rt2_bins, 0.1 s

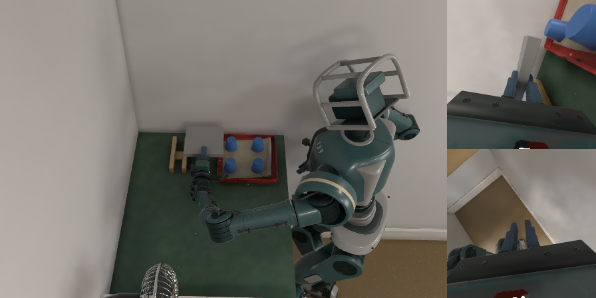R 230 -252 713, 50 0 -87, 0 -100 0, 16. L 564 1 924, 41 -91 -4, -1 3 -100, 18. Base. Camera -50 1151 2421, 28 -60 -75, -90 -43 1

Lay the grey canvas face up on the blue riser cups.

0 128 128 128 128 128 128 217 120 124 128 128 128 128 228 128 128 128
